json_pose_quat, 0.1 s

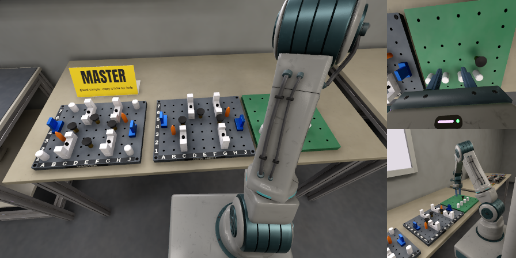R 489 -231 117, 0 1 -100, 5 -100 -1, 46. Base. Head -1 54. Camera -4 149 647, 58 -1 -81, -1 -100 0
{"arm": {"position": [0.489, -0.231, 0.117], "rotation": [0.003, -1.000, -0.026, -0.001], "gripper": 0.046}, "base": [0.000, 0.000, 0.000], "head": [-0.015, 0.950]}

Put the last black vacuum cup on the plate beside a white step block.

{"arm": {"position": [0.491, -0.285, 0.114], "rotation": [0.001, -1.000, -0.026, -0.001]}, "head": [-0.017, 0.949]}
